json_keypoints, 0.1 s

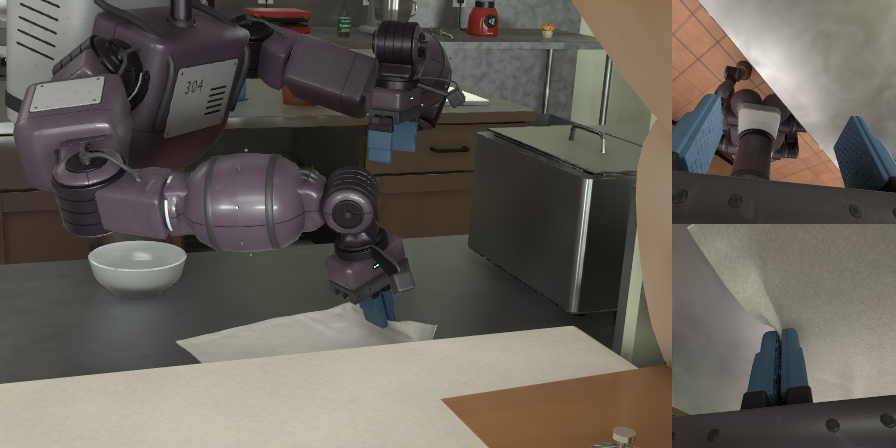R 724 -398 30, 15 29 -94, -45 -83 -33, 2. L 587 -36 174, 0 0 -100, 0 -100 0, 94. Camera 1205 -1596 521, -40 87 -28, 90 43 4
{"right": {"points": [705.8, -433.0, 142.9, 729.0, -388.3, 33.4, 719.0, -406.9, 26.0]}, "left": {"points": [586.5, -35.9, 294.3, 586.6, -92.9, 174.3, 586.5, 21.1, 174.3]}}

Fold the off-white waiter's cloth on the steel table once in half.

{"right": {"points": [683.2, -472.2, 140.9, 714.4, -413.9, 40.0, 704.5, -432.0, 29.3]}, "left": {"points": [586.5, -36.2, 294.0, 586.5, -93.1, 174.0, 586.4, 20.9, 174.1]}}
